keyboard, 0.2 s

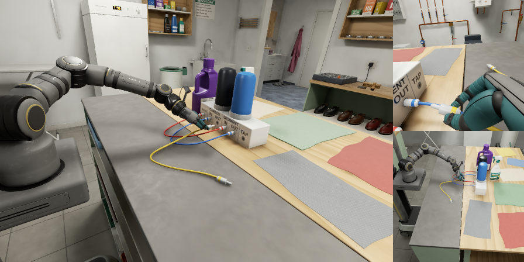R 54 325 733, 73 65 23, 31 0 -95, 3, tips 13 28 104, 14 50 106, 6 38 53. Base. Camera 1248, 2 42 91, 100 -5 0

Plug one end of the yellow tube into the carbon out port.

> a8 f2 w36 q2 x3
